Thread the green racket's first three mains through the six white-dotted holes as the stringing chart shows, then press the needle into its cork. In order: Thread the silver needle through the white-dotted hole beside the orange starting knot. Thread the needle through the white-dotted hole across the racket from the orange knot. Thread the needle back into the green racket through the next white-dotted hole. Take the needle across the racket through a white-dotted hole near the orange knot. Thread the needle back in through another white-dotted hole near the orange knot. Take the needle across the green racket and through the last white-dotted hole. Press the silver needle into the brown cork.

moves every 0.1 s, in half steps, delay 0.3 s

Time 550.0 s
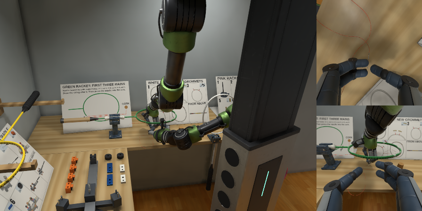C524 R504659531482524595597490521029t500476645i512522646m488522646e605600494 L495683574496600503434495575003t500511630i512490631m488490630e515593482

hold
hold
hold
hold
hold
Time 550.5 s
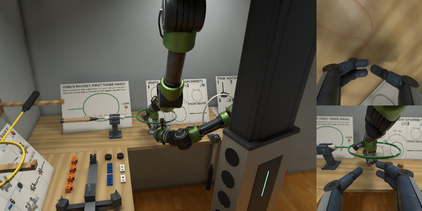C524 R504659531482524595597490521029t500476645i512522646m488522646e605600494 L495686574496600504434495575003t500511630i512490631m488490630e515592483

hold
hold
hold
hold
hold
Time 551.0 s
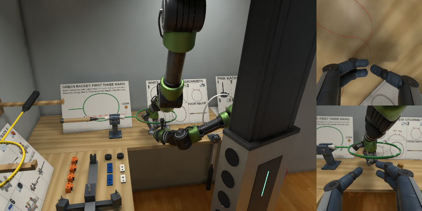C524 R504659531482524595597490521029t500476645i512522646m488522646e605600494 L495686574496600504434495575003t500511630i512490631m488490630e515592483

hold
hold
hold
hold
hold
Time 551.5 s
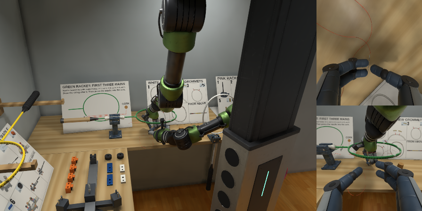C524 R504659531482524595597490521029t500476645i512522646m488522646e605600494 L495686574496600504434495575003t500511630i512490631m488490630e515592483

hold
hold
hold
hold
L500504500
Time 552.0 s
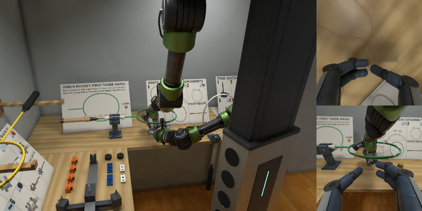C524 R504659531482524595597490521029t500476645i512522646m488522646e605600494 L495686574496600504434495575003t500511630i512490631m488490630e515592483

L502512499
L500516500
L500518500
L499516498
L500514500
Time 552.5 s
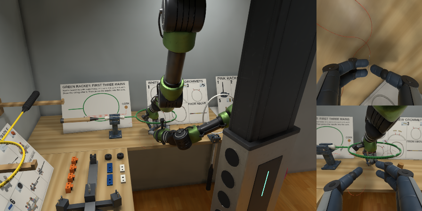C524 R504659531482524595597490521029t500476645i512522646m488522646e605600494 L495687574496600504434495575003t500511630i512490631m488490630e515592484

hold
L501504498
hold
hold
hold
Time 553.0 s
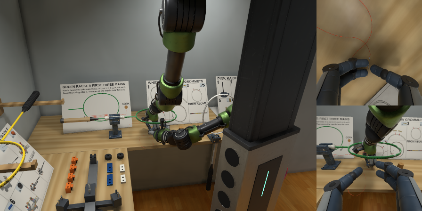C524 R504659531482524595597490521029t500476645i512522646m488522646e605600494 L494690574496600504434495575003t500511630i512490631m488490630e515590486

hold
hold
L502504499
L500508500
L500514500
L500516500
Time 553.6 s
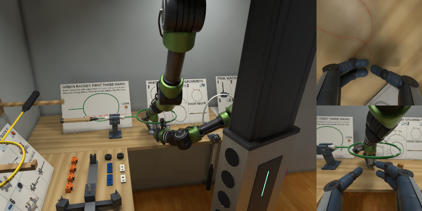C524 R504659531482524595597490521029t500476645i512522646m488522646e605600494 L494690574496600504434495575003t500511630i512490631m488490630e515590486

L500516500
L501518498
hold
Lm500499502
L502514493t500503503i500499502
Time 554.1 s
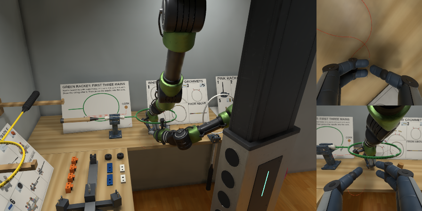C524 R504659530482524595597490521029t500476645i512522646m488522646e605600494 L494692575496600504434494575002t500509628i512491630m488491630e514589489

L502512493t500501501i500500501m500499501
Lt500499500i500501500m500501500
Lt500498499i500502500m500502500
Lt500497499
hold
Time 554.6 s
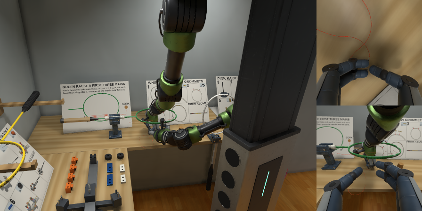C524 R504659530482524595597490521029t500476645i512522646m488522646e605600494 L494692575496600504434494575001t500509627i512491629m488491629e514588490

L500510494t500499501
hold
Lt500501502i500499502m500499502
Lt500502502
Lt500503503i500498503m500498503
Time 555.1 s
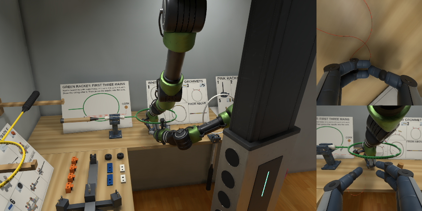C524 R504659531482524595597490521029t500476645i512522646m488522646e605600494 L495693575496600504434494575000t500506625i512494627m488494627e514588490

hold
Lt500504503
Li500497503m500497503
hold
hold
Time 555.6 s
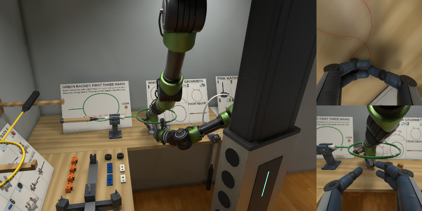C524 R504659531482524595597490521029t500476645i512522646m488522646e605600494 L494693575496600504434494575000t500506626i512494627m488494627e514588490

hold
Lt500504504
hold
hold
hold
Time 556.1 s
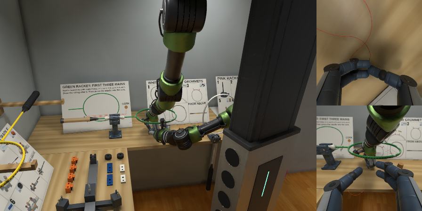C524 R504659531482524595597490521029t500476645i512522646m488522646e605600494 L494693575496600504434494575000t500506626i512494627m488494627e514588490

hold
hold
hold
hold
hold
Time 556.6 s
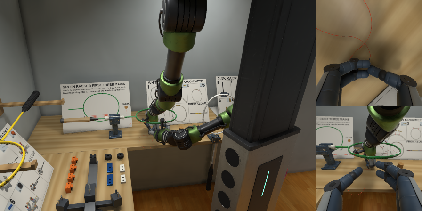C524 R504659531482524595597490521029t500476645i512522646m488522646e605600494 L494693575496600504434494575000t500506626i512493628m488493627e514588490

hold
hold
hold
hold
hold
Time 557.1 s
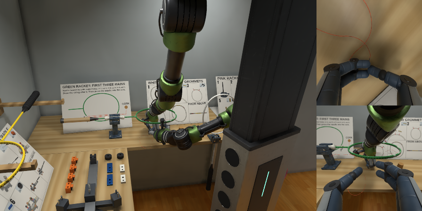C524 R504659531482524595597490521029t500476645i512522646m488522646e605600494 L494693575496600504434494575000t500506626i512493628m488493627e514588490

hold
hold
hold
hold
hold
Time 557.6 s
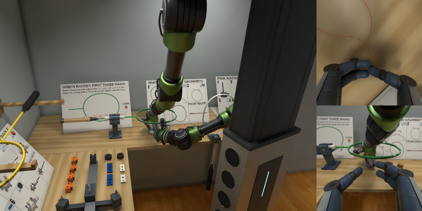C524 R504659531482524595597490521029t500476645i512522646m488522646e605600494 L494693575496600504434494575000t500506626i512493628m488493627e514588490

hold
hold
hold
hold
hold
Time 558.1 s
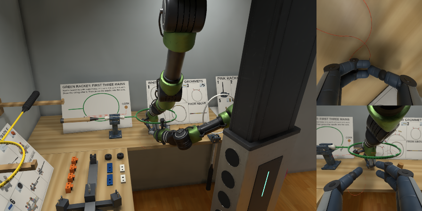C524 R504659531482524595597490521029t500476645i512522646m488522646e605600494 L494693575496600504434494575000t500506626i512493628m488493627e514588490

hold
hold
hold
hold
hold
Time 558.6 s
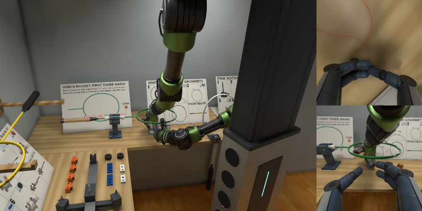C524 R504659531482524595597490521029t500476645i512522646m488522646e605600494 L494693575496600504434494575000t500506626i512493628m488493627e514588490

hold
hold
hold
hold
hold
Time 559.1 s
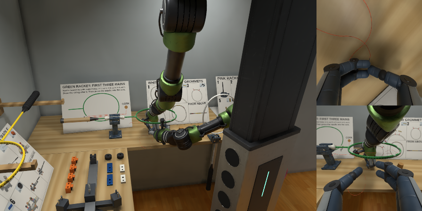C524 R504659531482524595597490521029t500476645i512522646m488522646e605600494 L494693575496600504434494575000t500506626i512493628m488493627e514588490

hold
L500512494t500502502i500499502m500499502
Lt500499501i500501501m500501501
Lt500497499i500503500m500503500
L500514494
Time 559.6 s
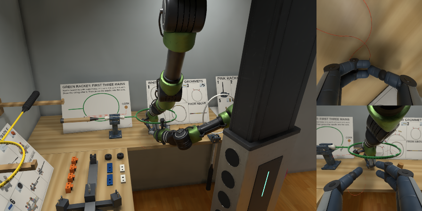C524 R504659531482524595597490521029t500476645i512522646m488522646e605600494 L494693575496600504434494575000t500506626i512493628m488493627e514588490

hold
Lt500498500m500502501
hold
hold
hold
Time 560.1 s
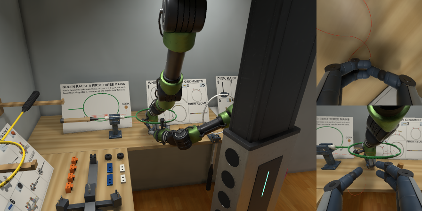C524 R504659531482524595597490521029t500476645i512522646m488522646e605600494 L494693575496600504434494575000t500504625i512495627m488495627e514588491

L500514494
hold
hold
L500512492
hold
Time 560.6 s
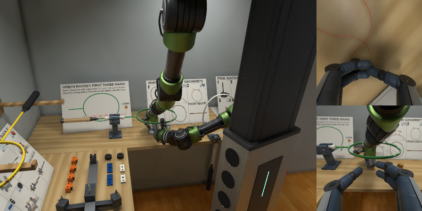C524 R504659530482524595597490521029t500476645i512522646m488522646e605600494 L494693575496600504434494575000t500504625i512495627m488495627e514588491

hold
hold
hold
hold
L500510494
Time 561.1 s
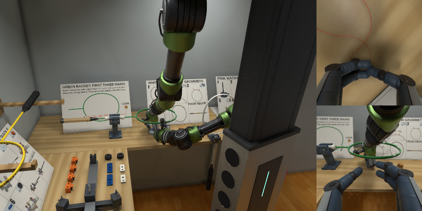C524 R504659530482524595597490521029t500476645i512522646m488522646e605600494 L494693575496600504434495575000t500504625i512495627m488495627e514588491

L500508494
L500506494
L500504494
L500502494
L499498496t500498500i500502501
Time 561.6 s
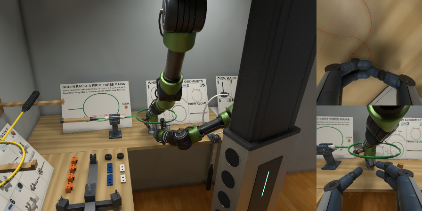C524 R504659530482524595597490521029t500476645i512522646m488522646e605600494 L494693575496600504434495575000t500504625i512495627m488495627e514588491

L498496494m500502500
L498494494t500497499
L500492494i500503499m500503499
L501490496t500496498
L501488498
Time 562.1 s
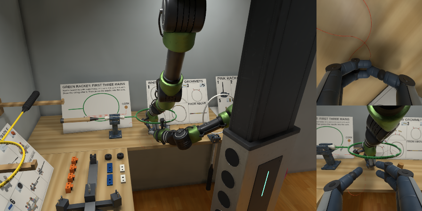C524 R504659531482524595597490521029t500476645i512522646m488522646e605601494 L494692575496600504434495575000t500504626i512496628m488496628e514588490

L501488498i500503499m500503499
L501498498
Lt500496498i500504499
Lm500504499
hold
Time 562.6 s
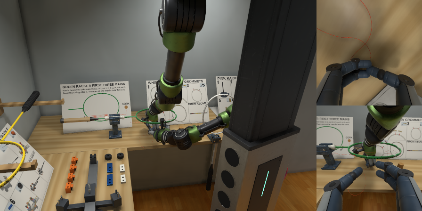C524 R504659531482524595597490521029t500476645i512522646m488522646e605600494 L494691574496600504434495575000t500503626i512496628m488496628e514590487

hold
Lt500495497i500504498
Lm500504498
L500494500
L501486502
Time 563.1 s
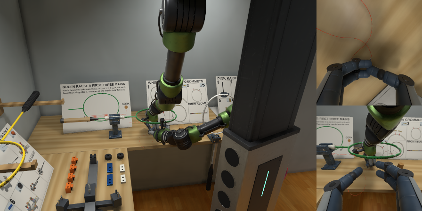C524 R504659531482524595597489521029t500476645i512522646m488522646e605600494 L494691574496600504434495575000t500503627i512496629m488496629e514590487

L502480501502500499500
L502480501
L503482497
L501482498
L501484498
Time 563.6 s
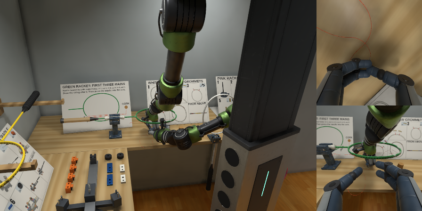C524 R504659531482524595597490521029t500476645i512522646m488522646e605600494 L494690575496600504434495575000t500503627i512497629m488497629e514590487

hold
hold
hold
hold
hold
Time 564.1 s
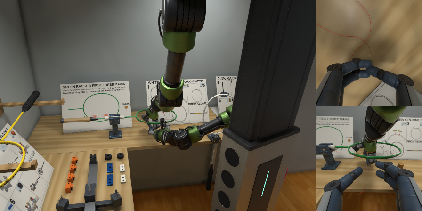C524 R504659531482524595597490521029t500476645i512522646m488522646e605600494 L494687575496600505434494575000t500503627i512497629m488497629e515592484

hold
hold
hold
hold
hold
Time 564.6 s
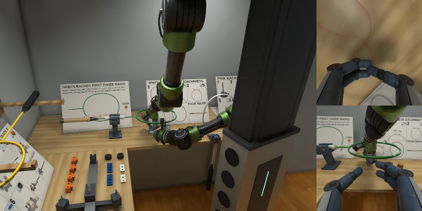C524 R504659531482524595597490521029t500476645i512522646m488522646e605600494 L494687575496600504434494575000t500503627i512497629m488497629e515592484

hold
hold
hold
hold
hold
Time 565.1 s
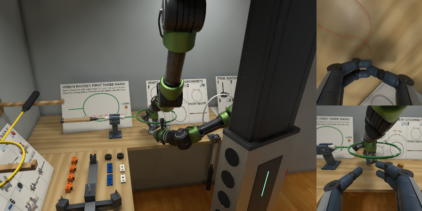C524 R504659531482524595597490521029t500476645i512522646m488522646e605600494 L494687575496600504434494575000t500503627i512497629m488497629e515592484

hold
hold
hold
hold
Lt500496498
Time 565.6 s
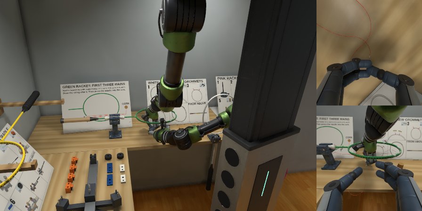C524 R504659531482524595597490521029t500476645i512522646m488522646e605600494 L494687575496600504434494575000t500503627i512497629m488497629e515592484

Lt500499499i500501499m500501499
Lt500505502i500496501m500496501
Lt500507502i500494501m500494501
Lt500506502
Lt500504501
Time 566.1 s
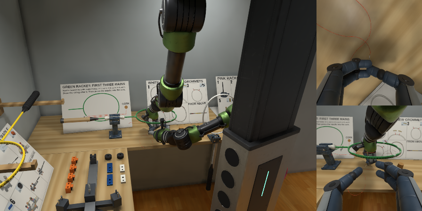C524 R504659531482524595597490521029t500476645i512522646m488522646e605600494 L494687575496600504434494575000t500503627i512496629m488496629e515592484

Lm500498501
hold
hold
hold
hold
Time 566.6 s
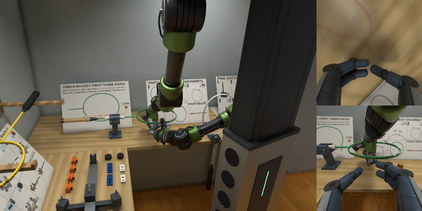C524 R504659531482524595597490521029t500476645i512522646m488522646e605600494 L494687575496600504434494575003t500510629i512491630m488491630e515592484

hold
hold
hold
hold
hold
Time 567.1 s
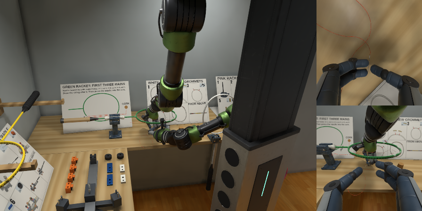C524 R504659531482524595597490521029t500476645i512522646m488522646e605600494 L494687575496600504434494575004t500511629i512491630m488490631e515592484

L500504500
L500512500500502500500
L499516498
L499516496
L499512498
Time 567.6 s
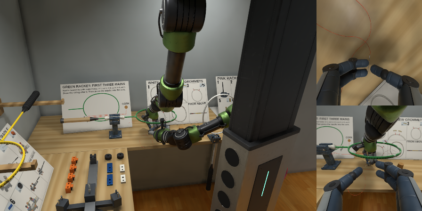C524 R504659531482524595597490521029t500476645i512522646m488522646e605600494 L494687575496600504434494575004t500511629i512491630m488490631e515592484

L499508498
hold
L501502498
hold
hold
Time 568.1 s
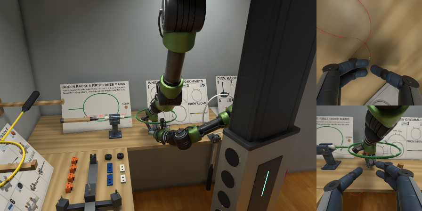C524 R504659531482524595597490521029t500476645i512522646m488522646e605600494 L494690574497600504434494575004t500511629i512491630m488490631e514590486

hold
hold
hold
L499500498
L499502498
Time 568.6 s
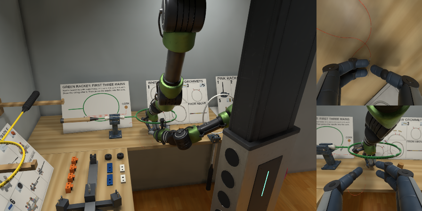C524 R504659531482524595597490521029t500476645i512522646m488522646e605600494 L494690574496600504434494575004t500511629i512491630m488490631e514590486

hold
L502502499
L502502499
L502502499
hold
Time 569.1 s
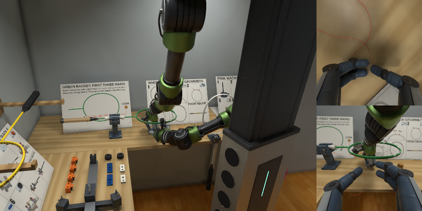C524 R504659531482524595597490521029t500476645i512522646m488522646e605600494 L494691574496600504434494575004t500511629i512491630m488490631e514590487

L499502498
hold
L499502498
hold
hold
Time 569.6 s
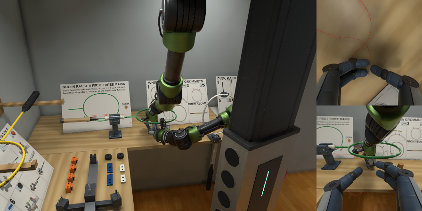C524 R504659531482524595597490521029t500476645i512522646m488522646e605600494 L494692574496600504434494575004t500511629i512491630m488490631e514590487

hold
hold
hold
Lt500501501
hold
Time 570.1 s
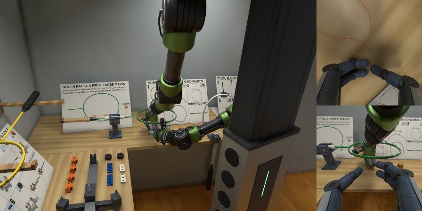C524 R504659531482524595597490521029t500476645i512522646m488522646e605600494 L494692574497600504434494575003t500511629i512491630m488490631e514590488

hold
hold
hold
hold
hold
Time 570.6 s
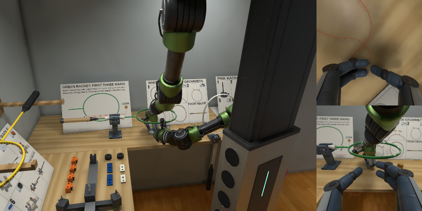C524 R504659531482524595597490521029t500476645i512522646m488522646e605600494 L494692574497600504434494575003t500511629i512491630m488490631e514590488

hold
Lt500496501i500504500m500505500
hold
Lt500495500i500505500m500505500
Lt500498499i500501500m500501499
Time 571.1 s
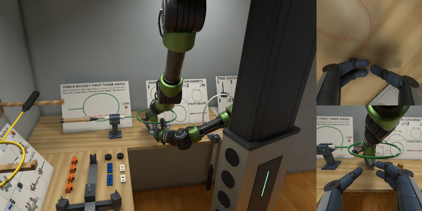C524 R504659531482524595597490521029t500476645i512522646m488522646e605600494 L494692574496600504434494575003t500511629i512491630m488490631e514590488

Lt500497498i500502499m500503499
Lt500497498i500502499
hold
Lm500502499
L502500499
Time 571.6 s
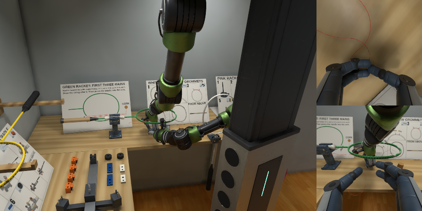C524 R504659531482524595597490521029t500476645i512522646m488522646e605600494 L494692575496600504434494575000t500506629i512495630m488495630e514590488

hold
hold
hold
hold
hold
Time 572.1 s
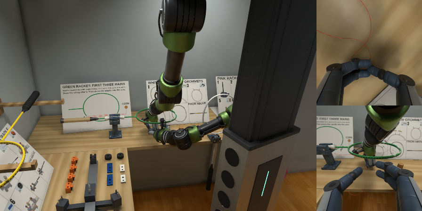C524 R504659531482524595597490521029t500476645i512522646m488522646e605600494 L494692574496600504434494575000t500505628i512496630m488496630e514589488

hold
hold
hold
hold
hold
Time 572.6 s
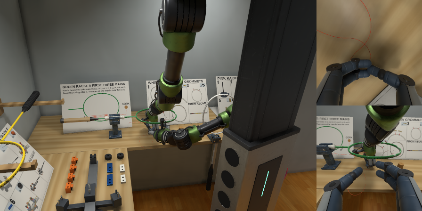C524 R504659531482524595597489521029t500476645i512522646m488522646e605600494 L494692575496600504434494575000t500505628i512496630m488496630e514589488

hold
hold
hold
hold
hold
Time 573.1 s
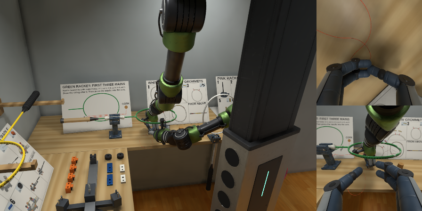C524 R504659531482524595597490521029t500476645i512522646m488522646e605600494 L494692575496600504434494575000t500505628i512496630m488496630e514589488

hold
L501496498
L501492498
L501486498
L499480498
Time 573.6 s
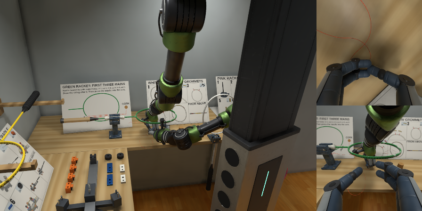C524 R504659531482524595597490521029t500476645i512522646m488522646e605600494 L494692575496600504434494575000t500505628i512496630m488496630e514589488

L499476496
L499476496
L501482498
hold
hold
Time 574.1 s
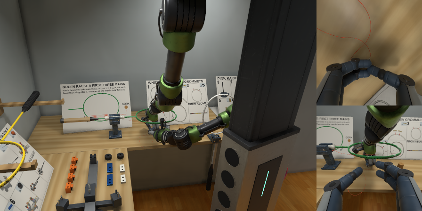C524 R504659531482524595597490521029t500476645i512522646m488522646e605600494 L494690574496600504434494575000t500505628i512496630m488496630e514591485

hold
hold
hold
hold
hold
